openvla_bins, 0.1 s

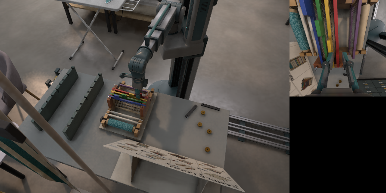R -32 -15 1175, 1 59 81, 31 -77 56, 25. Base. Camera 1109, -1 -59 -81

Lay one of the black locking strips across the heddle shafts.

128 128 128 128 128 128 85 128 128 128
